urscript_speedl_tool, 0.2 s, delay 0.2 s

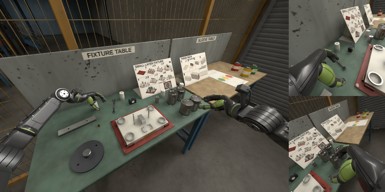R 304 344 404, -60 57 56, 67 -1 74, 65, tips 15 7 124, 23 86 125, 6 87 126, -10 40 66, -21 39 60. L -288 458 523, 53 84 1, -13 9 -99, 64, tips 15 -7 125, 24 -86 125, 6 -86 125, -10 -40 66, -21 -39 59. Base. Camera 582, 0 60 80, 100 0 0

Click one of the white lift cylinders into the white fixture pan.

speedl(in_tool([0.000, 0.000, 0.000, 0.00, 0.00, 0.00]), a=5) # right
rq_move(84) # right
set_thumb([0.000, 0.000, 0.000]) # right
set_index([0.000, 0.000, 0.000]) # right
set_middle([0.000, 0.000, 0.000]) # right
set_ring([0.000, 0.000, 0.000]) # right
set_little([0.000, 0.000, 0.000]) # right
speedl(in_tool([-0.057, -0.034, -0.032, 0.34, 0.21, -0.58]), a=5) # left
rq_move(85) # left
set_thumb([0.000, 0.000, 0.000]) # left
set_index([0.000, 0.000, 0.000]) # left
set_middle([0.000, 0.000, 0.000]) # left
set_ring([0.000, 0.000, 0.000]) # left
set_little([0.000, 0.000, 0.000]) # left
set_base([0.000, 0.000, 0.00])
